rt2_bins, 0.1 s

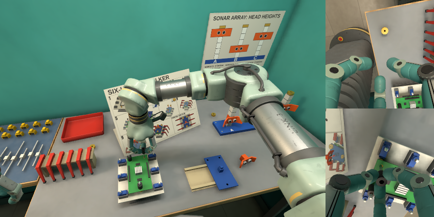R 490 -35 122, 0 -2 -100, -98 18 0, 9, tips 0 -10 146, 12 7 146, -12 7 145. L 344 294 224, 0 0 -100, 94 33 0, 26, tips 0 20 146, 18 -11 147, -18 -10 147. Base. Head -13 38. Camera 110 -18 605, 76 -18 -62, -23 -97 0

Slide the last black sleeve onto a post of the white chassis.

0 128 128 126 128 128 128 255 128 128 128 128 128 128 128 128 128 128 128 128 128 128 128 210 128 128 128 128 128 128 128 128 128 128 128 128 128 128
